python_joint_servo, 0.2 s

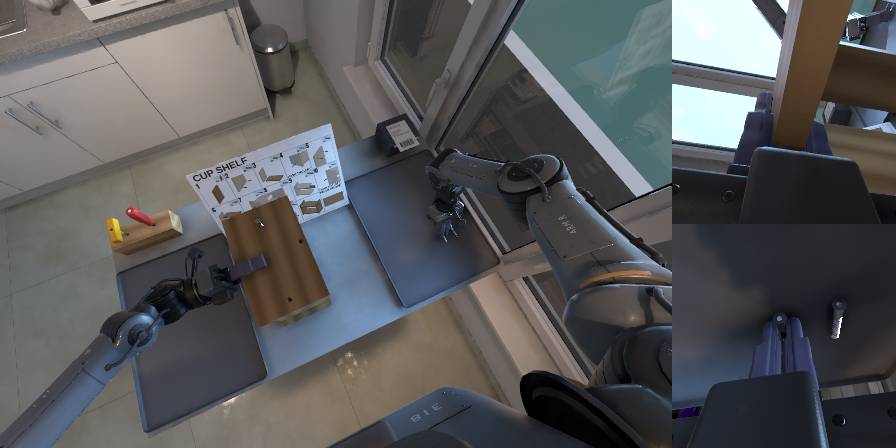R joints 54 35 -117 40 -61 18 102, 333 -465 23, -43 -1 -90, 0 -100 1, 5. L joints 37 55 -79 99 -9 47 -51, 388 79 321, 0 -100 0, 0 0 -100, 20. Torso joints 641. Base. Camera 209 -21 946, 30 -13 -94, -40 -92 0
right.servo_j([0.943, 0.618, -2.034, 0.704, -1.065, 0.308, 1.773])
right.gripper.move(0.005)
left.servo_j([0.641, 0.967, -1.378, 1.720, -0.160, 0.821, -0.888])
left.gripper.move(0.020)
torso.move(0.641)
base.move(0.000, 0.000, 0.000)

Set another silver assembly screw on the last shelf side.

right.servo_j([0.979, 0.682, -2.002, 0.815, -1.085, 0.266, 1.786])
left.servo_j([0.639, 0.967, -1.377, 1.719, -0.159, 0.823, -0.888])
left.gripper.move(0.000)
